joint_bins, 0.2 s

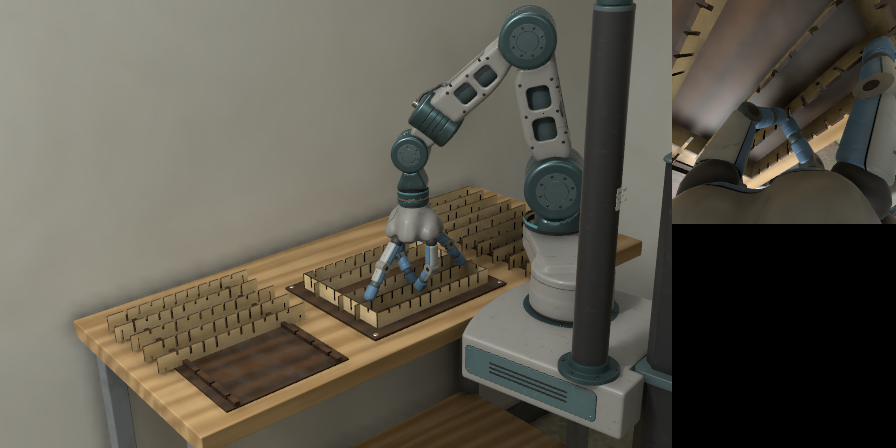R joints 49 -79 5 138 -2 39 -138, 381 11 32, -4 1 -100, -98 17 5, 0, tips 0 -9 156, 117 0 144, 0 7 157, -115 0 145. Torso joints 584. Base. Camera -581 1227 776, 64 -67 -37, -73 -68 -4

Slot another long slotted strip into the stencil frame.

128 129 128 127 127 129 128 0 128 112 139 132 128 125 128 154 152 124 128 125 128 128 128 128
